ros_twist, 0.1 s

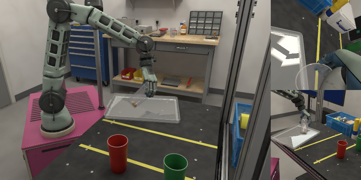R 560 359 134, -16 -23 -96, 96 19 -21, 57, tips 12 5 104, 18 74 105, 4 75 105, -11 74 102, -23 71 92. Camera 1380 -32 528, -85 34 -39, 37 93 0

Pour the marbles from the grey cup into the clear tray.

twist: {linear: {x: -0.107, y: -0.033, z: -0.067}, angular: {x: -0.50, y: -0.02, z: -0.05}}
gripper: {position: 0.042}
thumb: {thumb_x: 0.000, thumb_y: 0.000, thumb_z: 0.000}
index: {index_x: 0.000, index_y: 0.000, index_z: 0.000}
middle: {middle_x: 0.000, middle_y: 0.000, middle_z: 0.000}
ring: {ring_x: 0.000, ring_y: 0.000, ring_z: 0.000}
little: {little_x: 0.000, little_y: 0.000, little_z: 0.000}
